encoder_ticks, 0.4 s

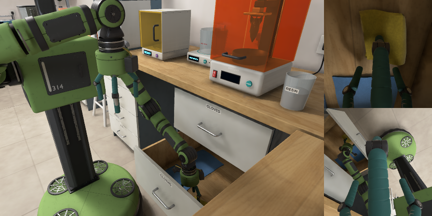R joints 109 6 -81 86 -71 102 -96, 410 51 937, 0 0 -100, 0 -100 0, 102. L joints 15 22 -15 55 27 -58 29, 455 338 371, 17 0 -99, 49 -87 9, 76. Torso joints 535. Camera 900 -177 1196, -70 54 -47, 62 78 -1
3293,2112,1131,3024,1239,3209,953,102,2217,2299,1880,2676,2357,1391,2374,76,535

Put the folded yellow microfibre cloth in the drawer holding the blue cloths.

3293,2112,1131,3024,1238,3209,953,102,2186,2325,1890,2772,2361,1332,2399,76,535
